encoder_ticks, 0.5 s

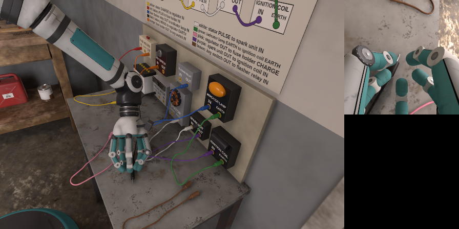R joints 23 34 104 134 -64 62, 447 -340 41, -41 -53 -74, -61 77 -21, 30, tips 0 -23 146, 22 -7 146, 14 19 147, -13 19 147, -22 -7 147. Torso joints 563. Base. Camera 216 -711 553, 59 55 -59, 71 -70 5
2310,2435,3226,3576,1316,2749,30,0,-23,146,22,-7,146,14,19,147,-13,19,147,-22,-7,147,563,0,0,2048

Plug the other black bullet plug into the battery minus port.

2303,2441,3220,3573,1302,2756,28,0,-21,146,20,-7,146,13,17,147,-12,17,147,-20,-6,147,563,0,0,2048
